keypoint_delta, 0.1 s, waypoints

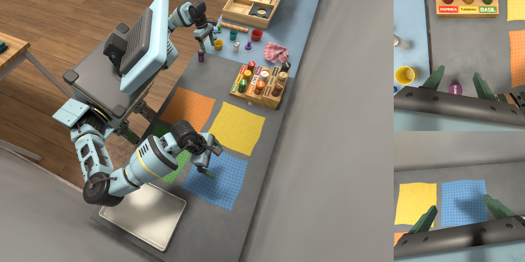R 41 704 224, 48 87 -12, -25 0 -97, 110. L 36 794 948, 28 93 -25, -65 0 -76, 68. Base. Camera 927, -4 89 45, 100 4 0

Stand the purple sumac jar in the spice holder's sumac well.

R500499500499501500498502500 L464507528496499499498500497 B501499500
